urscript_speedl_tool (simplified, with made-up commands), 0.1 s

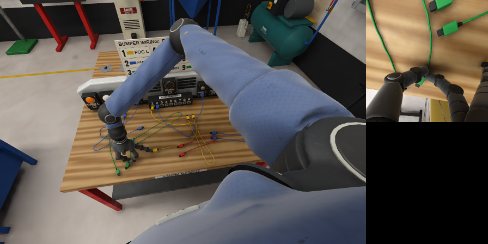R -309 874 393, -1 99 -11, 97 4 26, 52, tips 0 -8 174, 15 126 155, -15 7 175. Base. Head -30 53. Camera 1755, 0 80 60, 100 0 0

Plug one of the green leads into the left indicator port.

speedl(in_tool([-0.054, -0.027, -0.010, 0.00, 0.00, 0.00]), a=5)
rq_move(187)
set_thumb([0.000, -0.032, 0.011])
set_index([0.000, 0.000, 0.000])
set_middle([0.000, -0.013, -0.008])
set_base([0.000, 0.000, 0.00])
set_head([0.00, 0.00])
